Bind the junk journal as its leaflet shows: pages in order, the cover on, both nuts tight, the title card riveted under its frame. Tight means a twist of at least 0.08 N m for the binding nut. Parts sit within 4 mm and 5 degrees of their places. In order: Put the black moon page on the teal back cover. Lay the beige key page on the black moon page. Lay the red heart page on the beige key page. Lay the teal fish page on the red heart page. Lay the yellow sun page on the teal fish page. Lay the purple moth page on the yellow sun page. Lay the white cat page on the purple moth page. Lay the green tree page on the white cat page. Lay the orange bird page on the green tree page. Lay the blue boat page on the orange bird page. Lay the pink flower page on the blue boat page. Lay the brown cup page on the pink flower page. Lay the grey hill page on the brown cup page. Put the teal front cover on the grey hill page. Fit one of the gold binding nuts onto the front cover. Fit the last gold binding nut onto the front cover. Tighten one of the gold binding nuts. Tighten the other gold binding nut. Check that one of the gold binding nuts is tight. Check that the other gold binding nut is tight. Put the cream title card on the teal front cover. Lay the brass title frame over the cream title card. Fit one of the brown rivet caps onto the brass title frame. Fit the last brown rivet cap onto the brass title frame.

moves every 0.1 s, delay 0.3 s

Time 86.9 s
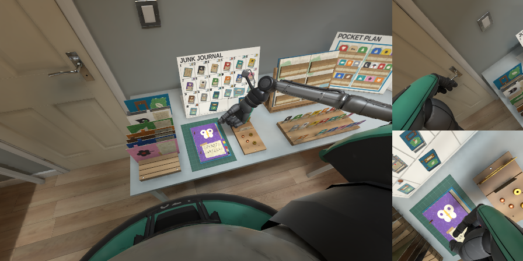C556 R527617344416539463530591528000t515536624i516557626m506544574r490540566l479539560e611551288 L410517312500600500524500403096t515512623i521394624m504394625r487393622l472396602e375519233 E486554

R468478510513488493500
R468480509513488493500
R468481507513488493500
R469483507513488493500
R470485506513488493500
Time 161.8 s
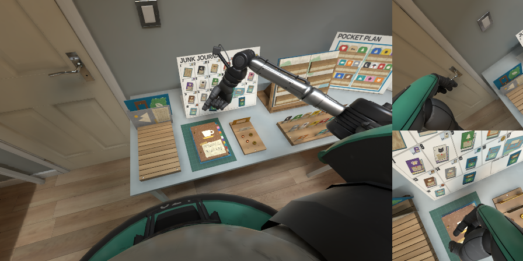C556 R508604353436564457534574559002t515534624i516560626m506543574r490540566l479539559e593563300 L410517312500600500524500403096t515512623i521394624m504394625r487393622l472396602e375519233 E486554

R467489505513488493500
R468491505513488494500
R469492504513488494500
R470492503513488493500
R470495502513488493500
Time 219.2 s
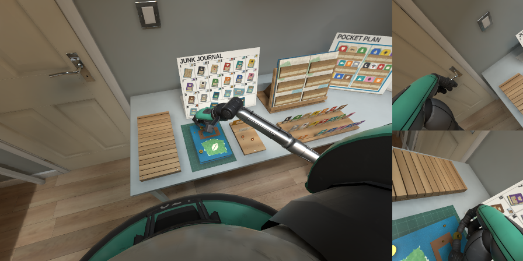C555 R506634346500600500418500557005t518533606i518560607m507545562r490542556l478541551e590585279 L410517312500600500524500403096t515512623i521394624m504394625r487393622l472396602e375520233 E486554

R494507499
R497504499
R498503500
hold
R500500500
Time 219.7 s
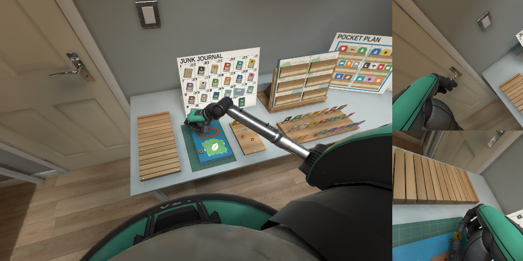C555 R499639346500600500411500545005t518533606i518560607m507545562r490542556l478541551e585587282 L410517312500600500524500403096t515512623i521394624m504394625r487393622l472396602e375520233 E486554

hold
hold
R502503500
R504506500
R503507500
R501507500
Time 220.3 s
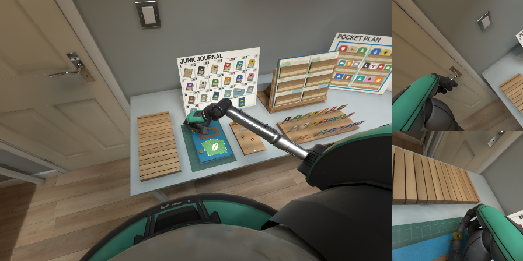C555 R499639346500600500411500545005t518533606i518560607m507545562r490542556l478541551e585587282 L410517312500600500524500403096t515512623i521394624m504394625r487393622l472396602e375520233 E486554

hold
hold
hold
hold
R501500500
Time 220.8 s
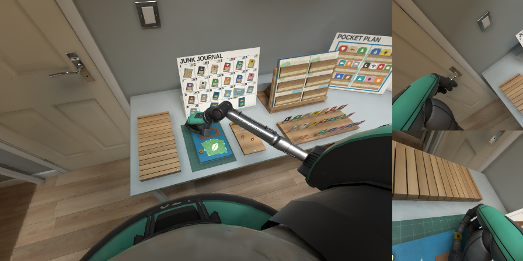C555 R500642346500600500411500545005t518533606i518560607m507545562r490542556l478541551e585587281 L410517312500600500524500403096t515512623i521394624m504394625r487393622l472396602e375520233 E486554

hold
R500501500
hold
R500501499500503500500
R500502499500521499500
R500502499500540499500
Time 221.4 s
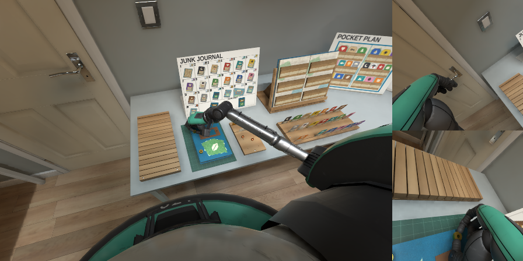C555 R500643346500600500411500545005t518533606i518560607m507545562r490542556l478541551e585587281 L410517312500600500524500403096t515512623i521394624m504394625r487393622l472396602e375520233 E486554

R501501499500549500500t500505498i501493497r500501500
R501501498500552500500
R501502499500552500500
R501502499501552499500
R500502498500552499500
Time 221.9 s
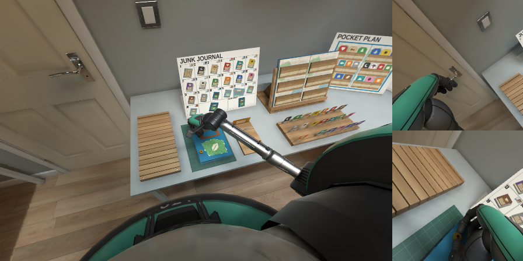C555 R500643346500600499450500587005t517533606i518560608m507545562r490543556l478541551e580594272 L410517312500600500524500403096t515512623i521394624m504394625r487393622l472396602e375520233 E486554

R500501498500552499500
R500501499500552499500
R500502499500552499500
R499502499500540499500
R499501499499520499500
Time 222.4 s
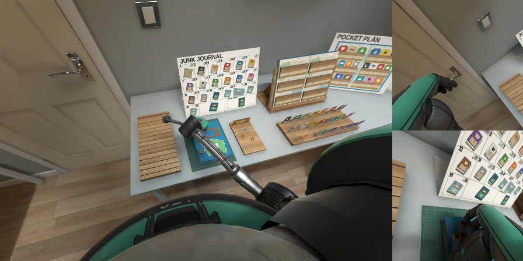C555 R501643345499600500542500591005t517533606i518560608m507545562r490543556l478541551e553602261 L410517312500600500524500403096t515512623i521394624m504394625r487393622l472396602e375520233 E486554

hold
hold
hold
R500500500500500500500t501503499i501497499
Rt499500500i500499500
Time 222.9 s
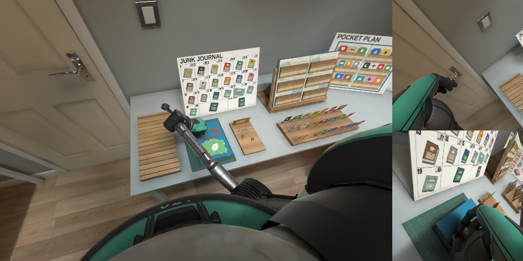C555 R501643345500600500578500562005t517533606i518560608m507545562r490543556l478541551e536599263 L410517312500600500524500403096t515512623i521394624m504394625r487393622l472396602e375520233 E486554

R500500500t500499500i500501500
Rt500498500i500502500
Rt500497501i499503500
Rt500496501i499503500
Rt500497500i499504500m500499502r500499501l500499501
Rm500499506r500498504l500499504
Ri500502500r500499503l500499503
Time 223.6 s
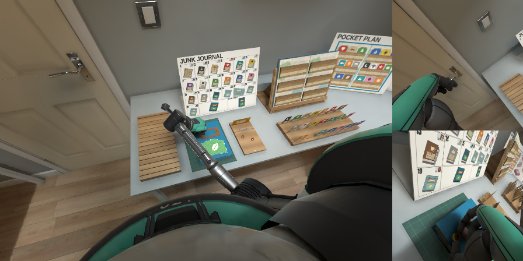C555 R501643345500600500578500562010t517529607i518563608m507545562r490543556l478541551e536599263 L410517312500600500524500403096t515512623i521394624m504394625r487393622l472396602e375520233 E486554

Rt501500500m500500506r500499507l501499506
R500497500m500500506r500499505l501499504
R500494500r500499505l501499504e503500503
R500488499m500500503e507500507
R500482500l500500501e509500511
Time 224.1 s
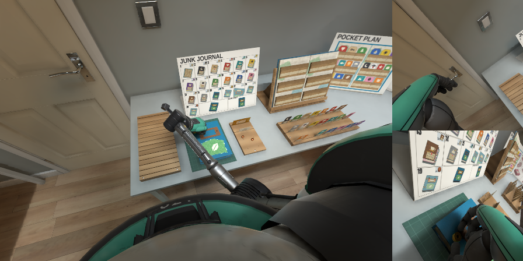C555 R501643345500600500578500562013t517528607i518566608m507544570r490541563l479540557e536599263 L410517312500600500524500403096t515512623i521394624m504394625r487393622l472396602e375520233 E486554

R500484500e507499510
R500492500
hold
hold
hold
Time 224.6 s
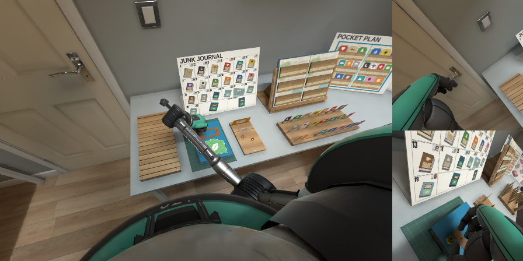C555 R501637345500600500579500562013t517528607i518566608m507544574r490540566l479539560e539599266 L410517312500600500524500403096t515512623i521394624m504394625r487393622l472396602e375520233 E486554

Rt500498504i499504506m499500505
Rt500487513i500516515m499504523
Rt501473517i501530516m498528543
Rt501467511i503532508m498551542
Rt498475502i505517501m500553524
Rt497487499i506508499m503532506
Rm502515500
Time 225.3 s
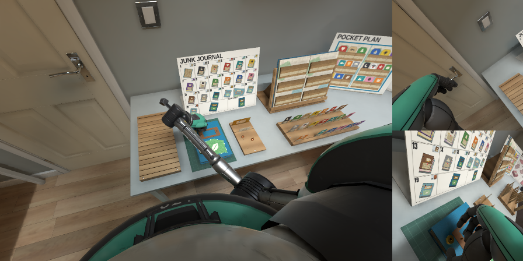C555 R501637345500600500578500562039t518513621i517585624m505550602r490540566l479539560e539599267 L410518312500600500524500403096t515512623i521394624m504394625r487393622l472396602e375520233 E486554

hold
hold
hold
R500500500500478500500t500506501i500495501m500499500e531504505
R500500500500456500500t500511501i500490501m500493500e561504509
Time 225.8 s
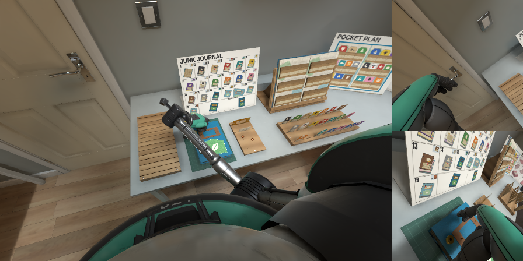C555 R501637345500600500578500562096t515488623i524606624m506606626r490540566l479539560e539599267 L410518312500600500524500403096t515512623i521394624m504394625r487393622l472396602e375520233 E486554

R501500499500447500500t500515501i500486501m500489500
R501499499500446500500t500513500i500488500m500489500
R500499499500446500500t499512500i500489500m500488500
R499499500500447501500t499513500i500489500m500488500e554482513
R499499500500447501500t500515500i500488500m500488500
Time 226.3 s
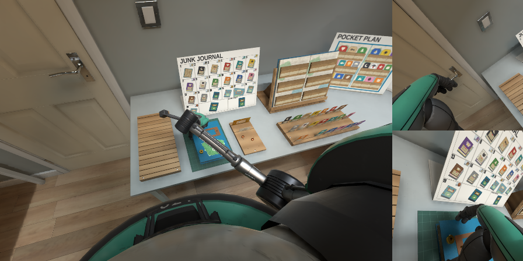C555 R500637345501600500519500598074t516504625i524591626m506595625r490540566l479539560e563599269 L410517312500600500524500403096t515512623i521394624m504394625r487393622l472396602e374520233 E486554

R500498500499446501500t500512500i500488500m500488500
R501498500499446501500t500509500i500488500m500488500
R501498501499447502500t500508500m500488500
R501499501499447502500t500502500i500494500m500493500
R500498502500447502500t500503500m500494500
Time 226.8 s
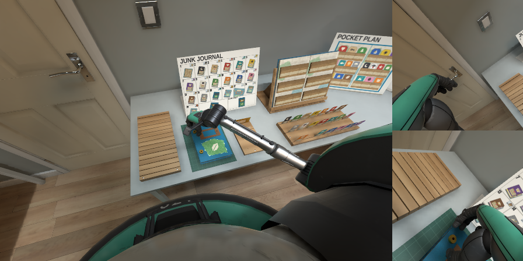C555 R500636344502600500436501576039t515522625i524574626m506577626r490540566l479539560e584590277 L410517312500600500524500403096t515512623i521394624m504394625r487393622l472396602e375520233 E486554

R499498502500447501500t500503499i499497499m500498499
R498498501499447501500t501508498i499495499m500496499r500501498l500500498
R498497501499447501500t500501500i500499500m500499500r499500500l501500500
R498498501499446501500t500503500i500498500m500498500r500500499l500500499
R499498501499446500500t500497501i500502500m500500501r500500501l500500501
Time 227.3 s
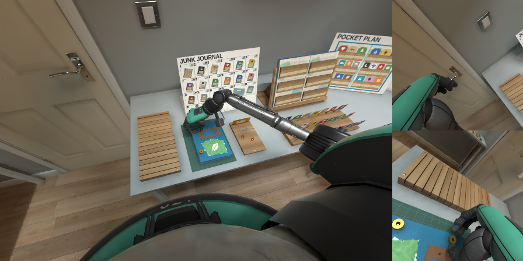C555 R500636345501600501401501489022t515528624i523565625m506566625r490540566l479539560e585579292 L410517312500600500524500403096t515512623i521394624m504394625r487393622l472396602e375520233 E486554

R499498500499450500500i500502500
R499498500500469500500m500501500
R500499500500488500500
R501500500
hold
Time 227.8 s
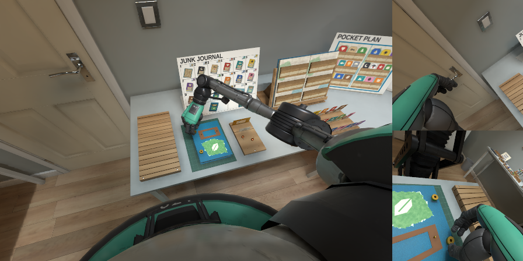C555 R500636345500600500449500414021t515529624i523565625m506565626r490540566l479539560e564573306 L410518312500600500524500403096t515512623i521394624m504394625r487393622l472396602e375520233 E486554

hold
hold
R500504501
R501508502
R501509502
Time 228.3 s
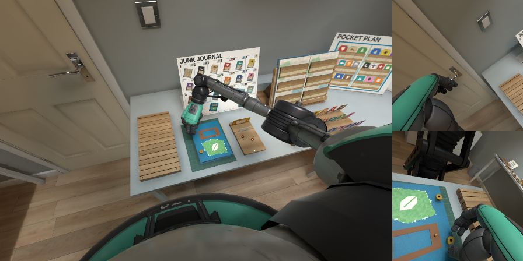C555 R500636345500600500453500412022t515528624i523565625m506566625r490540566l479539560e561572307 L410517312500600500524500403096t515512623i521394624m504394625r487393622l472396602e375520233 E486554

R500506501
R500503500
R500501500
hold
Rt500503500i500498500m500497500
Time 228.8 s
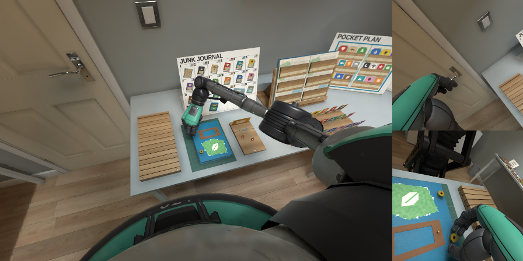C555 R500639346500600500453500412022t515528624i523565625m506566625r490540566l479539560e559572307 L410517312500600500524500403096t515512623i521394624m504394625r487393622l472396602e375520233 E486554

Rt500505500i500496500m500495500
Rt500505500m500495500
Rt500504500i500496500m500496500
Rt500507498i500497499m500497499l500500499
Rt501516494i499493497m500493496r500500497l500500497
R500500500500504500500t502520492i498491496m500491495l501500497
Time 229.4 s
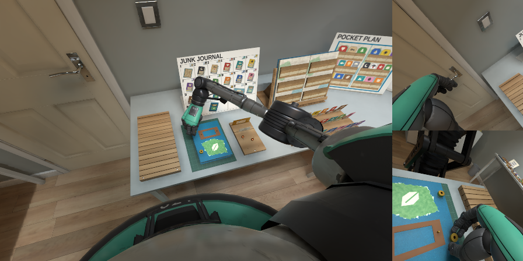C555 R500639346500600500453500412013t515533625i524562625m506560625r490540566l479539560e559572307 L410517312500600500524500403096t515512623i521394624m504394625r487393622l472396602e375520233 E486554

R500500499500521500500t502516494i498492498m500493497r500500497e522504494
R501500498500540500500t502513496m500496499r500500497l501501498
R501500498500550500500t502515495i498490497m500496499l501501498
R501500498500552500500r500500497l500500498
R501501498500552500500t503515495i499490497r500500497l500500498
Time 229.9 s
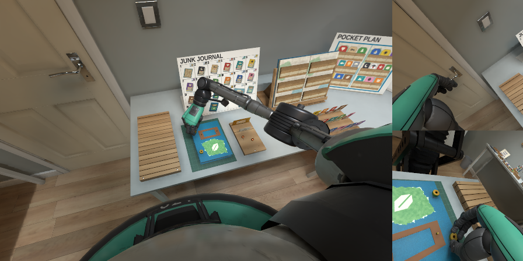C555 R500639346500600501429501430008t515536623i523561625m506556623r490540562l479539556e568574304 L410518312500600500524500403096t515512623i521394624m504394625r487393622l472396602e375520233 E486554

R500501498500551501500t503512496i499492498m500497499l500500498
R500501498500550501500t503510497i499493498m500498500r500501498l500501498
R499501498500550501500t503508498i499495498m500499500r500501498
R498501498500550501500t503507498m500501500l500501499
R498501498500549501500t503506499i499496499r499501499l500501499
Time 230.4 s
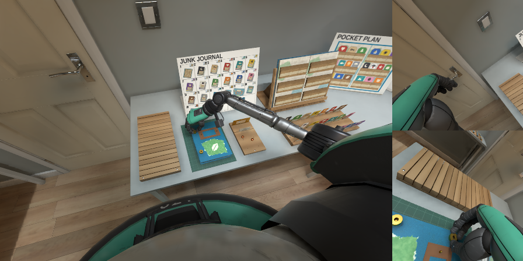C555 R500639346501600500400501508007t514536623i524561625m506556624r490540558l479540553e584579293 L410518312500600500524500403096t515512623i521394624m504394625r487393622l472396602e375520233 E486554

R497501498500550500500t503505498m500501500r499502499
R498501499500551500500t504507498
R498501500501552500500r500501500
R498501500501553499500t504508498m500498500
R499501500500553499500t503509498i499496499
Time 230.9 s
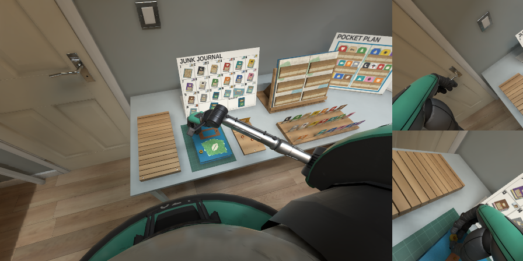C555 R500639345500600499446501584009t514535624i524559625m506558624r490542556l478542551e586587280 L410517312500600500524500403096t515512623i521394624m504394625r487393622l472396602e374520233 E486554

R499501500500552499500e445514494
R499502500500552499500t503508498i499497499r500500499
R499502501500551498500t503506498
R499501500500535498500t501503500i500499500m500499500
R498501500t500501500i500501500m500501500r500500501
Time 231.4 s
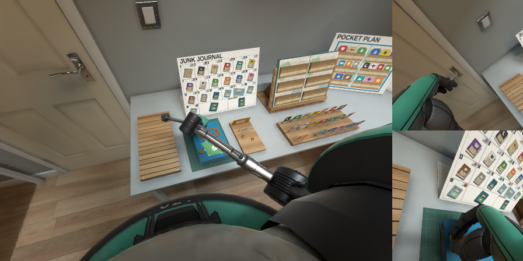C555 R500639345499600500538500593008t515536624i523559625m506558625r490543556l478542551e563599271 L410517312500600500524500403096t515512623i521394624m504394625r487393622l472396602e375520233 E486554

R499501500500486500500t500499500i500501500m500501500
R500500500499463500500t501498500i500502500m500502500e541501499
R501500500500451500500t501498500i500503500m500502500
R501499500500448500500t500496500i500504500m500504500
R501499499500448500500t499496499
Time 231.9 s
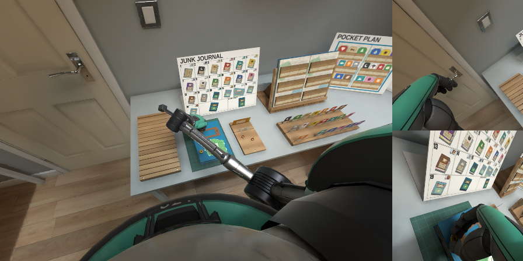C555 R500639345500600500558500581011t514534624i523560625m506560625r490543557l478542551e550599271 L410517312500600500524500403096t515512623i521394624m504394625r487393622l472396602e375520233 E486554

R500499500500448500500e551480514
R500500500500448500500t500499500m500502500r500498503l500500503
R501499501500448501500r500497504l500499503
R502500500499448501500r500497504l501498506
R502499501499448501500r500500505
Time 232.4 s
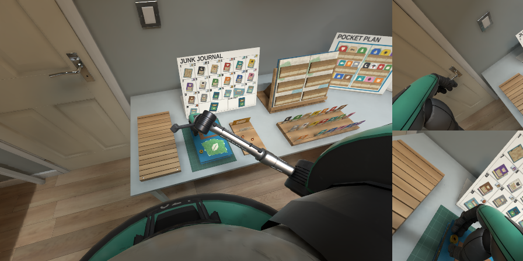C555 R500639345501600500459500591021t514529624i523564625m506564625r490542558l478541552e581591277 L410517312500600500524500403096t515512623i521394624m504394625r487393622l472396602e375520233 E486554

R501499502499449501500t500499500l500500503
R501499502500450501500r500501503l500500502
R500499502500450501500r500500502
R499498502499449501500
R499499501499448501500
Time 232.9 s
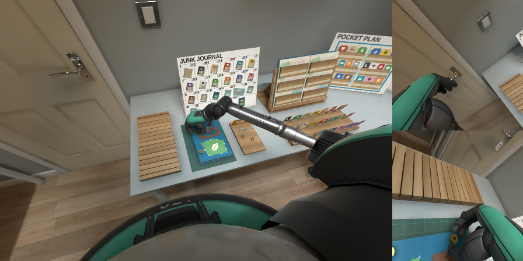C555 R500639345502600500404501529021t515529624i523565625m506565625r490540564l479540558e589579288 L410517312500600500524500403096t515512623i521394624m504394625r487393622l472396602e375520233 E486554

R499500500499448501500i500501500
R499501500499447500500
R498501501499448500500t500501500i500499500m500499500
R498500500499463500500t500505500i500496500m500495500
R499499499500484499500
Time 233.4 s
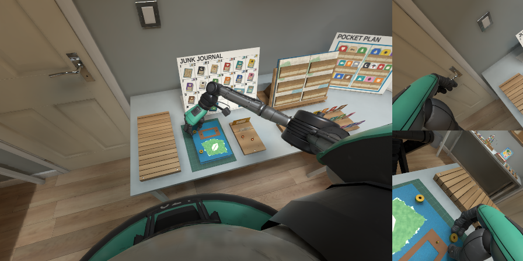C555 R500639346500600501420500440022t515528624i523565625m506565625r490540566l479540559e574575302 L410517312500600500524500403096t515512623i521394624m504394625r487393622l472396602e375520233 E486554

R501499500500496499500t500504500i500495500m500496500
Rt501503499i500498499m500499499
Rt501511497i499495498m500496498r500500498l500500498
R500500500t501510497r500500497
Rt501508498r500500497l501500497
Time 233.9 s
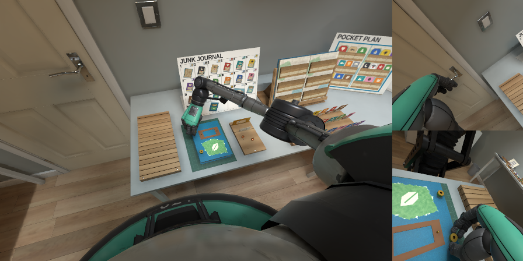C555 R499639346500600500453500412013t515533624i524561626m506560625r490540566l479540559e559571308 L410517312500600500524500403096t515512623i521394624m504394625r487393622l472396602e375520233 E486554

R500500499500515500500t501510496i499493498m500497498r500500497
R501501499500536500500t501511496r500500497l501501498
R501501499500548500500t501512496i499492498m500497499r500500497l500500498
R501501499500551500500t502514495i499492497m500496499r500500497l500500498
R500501499500552500500t503517494i498490497m500494498l500500498e545507474
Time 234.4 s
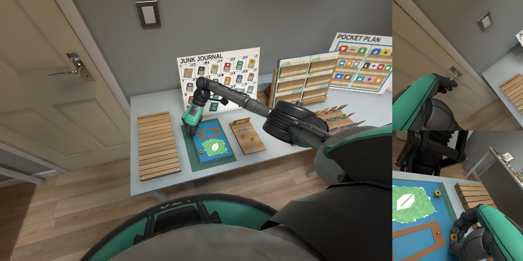C555 R500639346500600500432500426008t514536623i523561625m506557623r490540561l479540555e566574305 L410518312500600500524500403096t515512623i521394624m504394625r487393622l472396602e375520233 E486554

R500502499501552501500t504516494i498491497r500501498l500501498
R500502498501551501500t504515494i498492497l500501498
R499502498500550501500t504514495i498493497m500495498r500501498e519513471
R499502498500550501500t504513496m500496498r499501499l500501499e506521468
R498502498500551500500i499494498r499501499
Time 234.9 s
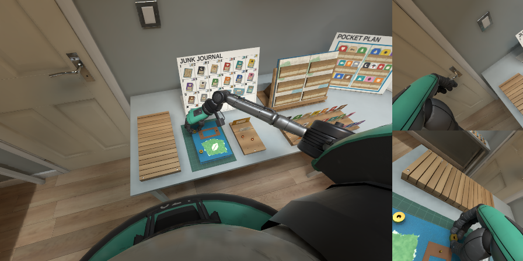C555 R500639346501600500400501503007t514536623i524560625m506557624r490541558l479541552e584577295 L410517312500600500524500403096t515512623i521394624m504394625r487393622l472396602e375520233 E486554

R498502499500551500500r499502499
R498502499500552500500
R498502499500552500500t504513495i499495498
R498502499500552499500
R497502500500552499500t504512496
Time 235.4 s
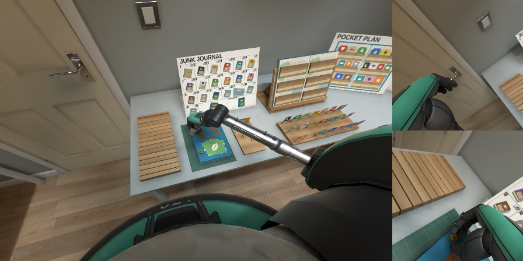C555 R500639345500600500442500582008t514536623i524559624m506557624r490542556l478542551e586587280 L410517312500600500524500403096t515512623i521394624m504394625r487393622l472396602e374520233 E486554

R497502500500553499500t504513496e446513495
R498501500500552499500t505515494i498493498m500495497
R498501501500552499500e444500505
R497501501500539499500t502507498i499497499m500497499
R498501501500518499500t500499500i501500500m500500501
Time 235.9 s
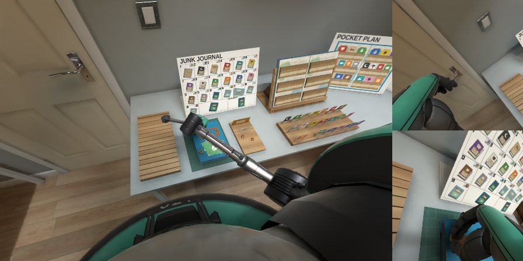C555 R500639345499600500543500590007t514536623i524559624m506558624r490543556l478542551e557600271 L410517312500600500524500403096t515512623i521394624m504394625r487393622l472396602e375520234 E486554

R499501501500491500500i501501500m500501500
R500501500500467500500t501498501i500502500
R500500499500453500500t501498500i500503500m500502499
R501499500499448500500t500498500i500501500e556494504
R501499500500447500500
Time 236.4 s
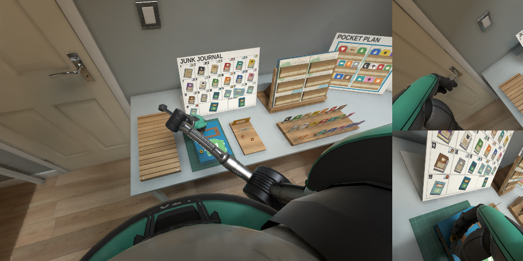C555 R500639345500600500561500579010t513535623i524560624m506560624r490543556l478542551e549599271 L410518312500600500524500403096t515512623i521394624m504394625r487393622l472396602e375520233 E486554

R500500500500448500500
R500500499500448500500t500499500m500501501e547475517
R501499500500448501500t500498500i500502500m500502501r500499502l500500503
R502499500499448501500t501498501m500502501
R502499501499448501500t501498501i500502501m500502501r500498506l501498505
